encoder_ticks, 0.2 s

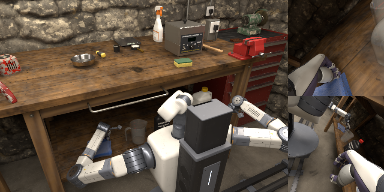R joints 81 137 -70 135 136 -76 -63, 198 -394 621, 0 -2 -100, 50 87 -1, 30, tips 15 24 125, 21 70 126, 4 69 125, -13 70 121, -28 72 109. L joints 43 48 -44 107 43 -67 30, 594 223 463, 8 -3 -100, -97 25 -8, 0, tips 12 -42 125, 21 -47 124, 4 -54 127, -13 -49 122, -28 -52 109. Torso joints 243. Base. Camera -575 456 1477, 79 -35 -50, -41 -91 -2
2965,3604,1248,3589,3593,1184,1333,30,15,24,125,21,70,126,4,69,125,-13,70,121,-28,72,109,2533,2597,1546,3266,2540,1285,2394,0,12,-42,125,21,-47,124,4,-54,127,-13,-49,122,-28,-52,109,243,0,0,2048

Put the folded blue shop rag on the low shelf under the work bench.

2965,3603,1248,3589,3593,1184,1333,30,15,24,125,21,70,126,4,69,126,-13,69,121,-28,72,109,2539,2591,1545,3256,2541,1284,2389,20,15,-26,124,22,-66,126,4,-64,125,-14,-67,122,-28,-68,110,243,0,0,2048
